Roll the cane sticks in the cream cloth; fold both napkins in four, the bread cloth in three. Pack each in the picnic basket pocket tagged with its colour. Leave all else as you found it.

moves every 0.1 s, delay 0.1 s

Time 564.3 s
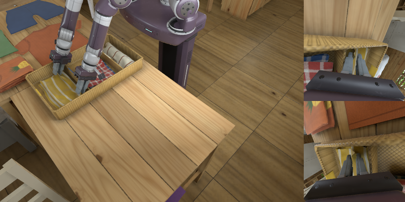C552 R366702447457586471560551562007e425600494 L407699411458581459442441443010e467593444

R500497499500500500514 L499497499500500500510
R499497499 L499497499
L499497498
R501498500
R501497500 L501498500
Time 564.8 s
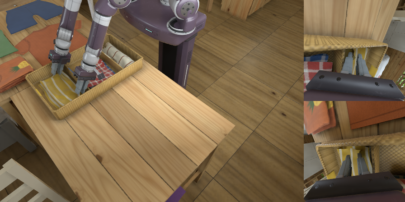C552 R365702447458586471560551562021e424599493 L406698410458581459442441443016e466592443

R501497500 L502497501
R502496501499500501503 L502496501
R503494501 L503495502
R504493502500500500500 L505493503
R505492502 L505492503
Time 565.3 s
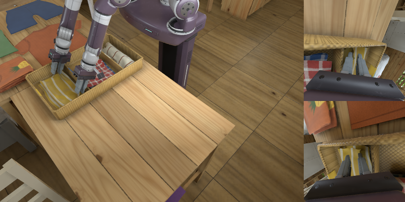C552 R366700447457585470560552561024e426598494 L407697411458581459442441443016e466591444

R506491503 L505491503500500501504
R506491503 L505491504
R505491503 L505491504
R505491503 L505491504
R505491503 L505491503
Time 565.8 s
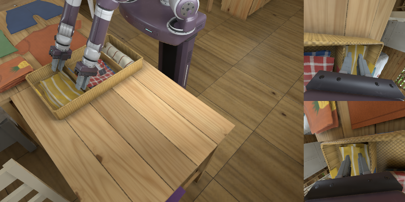C552 R368696448457585470560552561024e427594495 L409693413458581459443441443020e469587445

R506490503 L505491504
R506489503500500500504 L505490504
R507487504 L506489504
R508485505 L506487505500500500505
R508482505 L507486505
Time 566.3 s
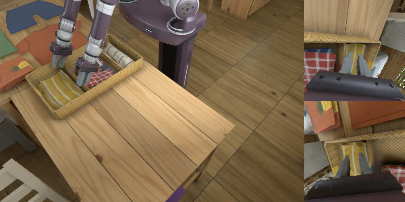C552 R371690450457585470560552561028e430589497 L411688415458581459443441443020e471582446

R509481506500500500508 L507485505
R509480506 L506485505
R509481506 L507485505500500500505
R508483505 L506486505
R507485504 L506488505
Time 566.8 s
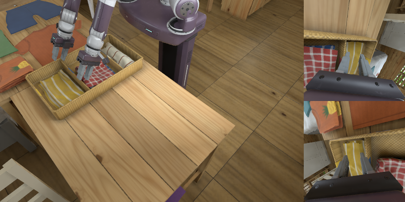C552 R375681453457585470560552561036e434579501 L414680418458581459443441444030e475575449

R506489503 L504491504
R505493502 L502494502
hold
R501498500
hold
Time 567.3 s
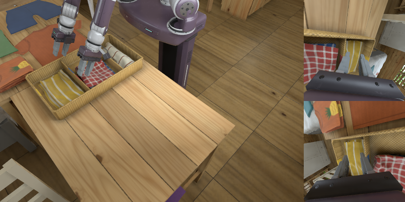C552 R377676454457585470560552561036e436575502 L415676419458581459442441444030e476571450

hold
R502496502 L503496501
R503492503500500500509 L505492501500500500511
R504487504 L507487501
R505483506500500500510 L509483502500500499522
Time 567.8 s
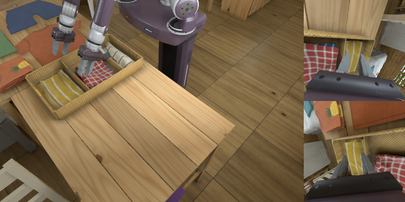C552 R377675455457585470560552561045e436573503 L416675419458581459442441443030e477570450

R507479508500500501500 L511479502501499499500
R508476509500500501510 L512476502501499499510
R508474509 L513474502
R508474510499500500509 L513474502500500499511
R507474509 L513475502
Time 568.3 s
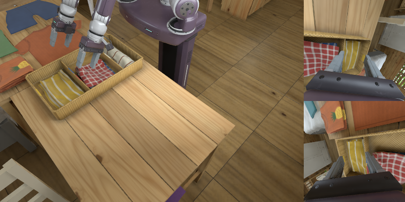C552 R380663459456585470559552561065e441563507 L421664420459582459442442443062e484559451

R507475509500500500510 L513475502501500499511
R507475509500500501500 L513474502
R507475509500500501510 L513475502501500499510
R507477509 L512478502
R506482508500500500500 L510481501
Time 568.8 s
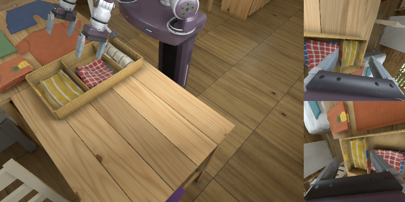C552 R384650464455584468558554560094e446550512 L428650422460583461441444442094e493547452

R504487505 L507486501
R503491503 L505491501
hold
R501498500
hold
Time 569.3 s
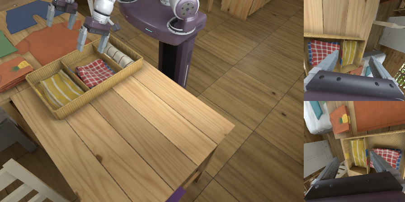C552 R385644467455584468558554560094e448544514 L431644422460583461441444442094e497543453

hold
L501499500
R501499501
hold
hold
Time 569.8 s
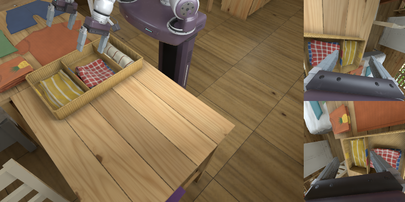C552 R385644467455584468559554560094e448544514 L431644422460583461441444442094e497543453

hold
hold
hold
hold
hold
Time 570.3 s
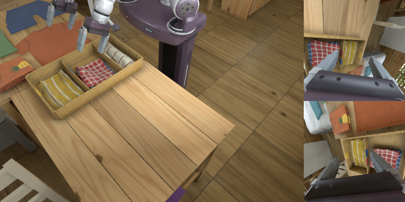C552 R385644467455584468559554560094e448544514 L431644422460583461441444442094e497543453

done
